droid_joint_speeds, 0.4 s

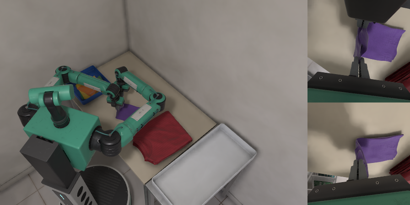R joints 82 20 -90 84 -81 97 60, 564 -55 102, -33 -4 -94, 8 -100 1, 2. L joints 81 10 -90 105 -104 92 -81, 467 -70 106, 7 1 -100, 7 -100 0, 4. Torso joints 639. Base. Camera -449 -680 1543, 58 21 -79, 34 -94 0

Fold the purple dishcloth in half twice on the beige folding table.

[0.00, 0.17, 0.00, 0.09, 0.00, 0.00, -0.05, 0.99, 0.00, -0.18, 0.00, -0.18, 0.01, 0.00, -0.01, 0.94, 0.000, 0.000, 0.000, 0.000]
